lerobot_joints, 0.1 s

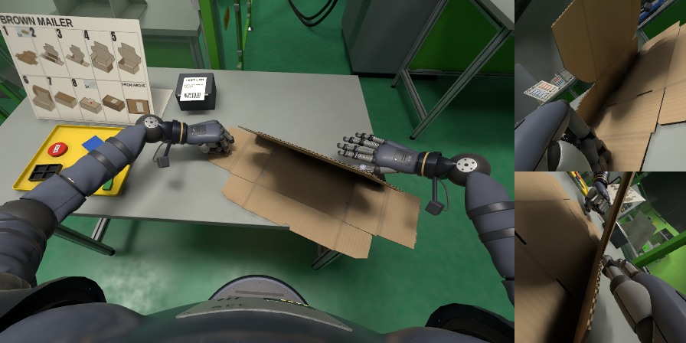R joints 2 46 -5 98 94 -57 -80, 498 -288 815, 39 21 -90, 29 90 33, 27, tips 54 104 74, 27 143 97, 4 150 106, -17 145 97, -40 123 85. L joints 34 42 -47 84 114 -49 -76, 530 119 812, 12 -46 -88, -21 86 -48, 0, tips 21 -44 80, 17 -48 124, 6 -44 74, -10 -40 66, -22 -39 60. Torso joints 678. Camera 115 4 1375, 53 3 -85, 6 -100 0
{"right_j1.pos": 2.3, "right_j2.pos": 46.3, "right_j3.pos": -4.9, "right_j4.pos": 97.9, "right_j5.pos": 94.5, "right_j6.pos": -56.6, "right_j7.pos": -79.7, "right_grip.pos": 28, "right_thumb_x.pos": 54.4, "right_thumb_y.pos": 104.5, "right_thumb_z.pos": 73.8, "right_index_x.pos": 26.6, "right_index_y.pos": 143.4, "right_index_z.pos": 96.7, "right_middle_x.pos": 4.3, "right_middle_y.pos": 150.1, "right_middle_z.pos": 106.3, "right_ring_x.pos": -17.3, "right_ring_y.pos": 145.3, "right_ring_z.pos": 97.2, "right_little_x.pos": -39.8, "right_little_y.pos": 122.6, "right_little_z.pos": 85.3, "left_j1.pos": 34.0, "left_j2.pos": 42.0, "left_j3.pos": -47.5, "left_j4.pos": 83.9, "left_j5.pos": 114.3, "left_j6.pos": -49.5, "left_j7.pos": -75.6, "left_grip.pos": 0, "left_thumb_x.pos": 21.1, "left_thumb_y.pos": -44.0, "left_thumb_z.pos": 80.2, "left_index_x.pos": 17.2, "left_index_y.pos": -47.8, "left_index_z.pos": 124.4, "left_middle_x.pos": 6.0, "left_middle_y.pos": -43.6, "left_middle_z.pos": 74.0, "left_ring_x.pos": -9.9, "left_ring_y.pos": -39.9, "left_ring_z.pos": 66.3, "left_little_x.pos": -22.1, "left_little_y.pos": -39.0, "left_little_z.pos": 60.0, "t1.pos": 677.9}

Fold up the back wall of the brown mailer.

{"right_j1.pos": 1.9, "right_j2.pos": 46.1, "right_j3.pos": -5.0, "right_j4.pos": 98.2, "right_j5.pos": 93.8, "right_j6.pos": -56.1, "right_j7.pos": -80.1, "right_grip.pos": 30, "right_thumb_x.pos": 59.3, "right_thumb_y.pos": 102.8, "right_thumb_z.pos": 73.8, "right_index_x.pos": 26.6, "right_index_y.pos": 143.7, "right_index_z.pos": 96.0, "right_middle_x.pos": 4.3, "right_middle_y.pos": 153.1, "right_middle_z.pos": 102.2, "right_ring_x.pos": -17.6, "right_ring_y.pos": 145.5, "right_ring_z.pos": 97.0, "right_little_x.pos": -39.9, "right_little_y.pos": 122.7, "right_little_z.pos": 85.2, "left_j1.pos": 33.9, "left_j2.pos": 41.1, "left_j3.pos": -48.2, "left_j4.pos": 82.3, "left_j5.pos": 113.5, "left_j6.pos": -49.5, "left_j7.pos": -76.3, "left_grip.pos": 0, "left_thumb_x.pos": 21.6, "left_thumb_y.pos": -44.3, "left_thumb_z.pos": 80.3, "left_index_x.pos": 17.0, "left_index_y.pos": -45.8, "left_index_z.pos": 123.8, "left_middle_x.pos": 6.0, "left_middle_y.pos": -43.6, "left_middle_z.pos": 74.0, "left_ring_x.pos": -9.9, "left_ring_y.pos": -39.9, "left_ring_z.pos": 66.2, "left_little_x.pos": -22.5, "left_little_y.pos": -38.7, "left_little_z.pos": 60.7, "t1.pos": 677.0}
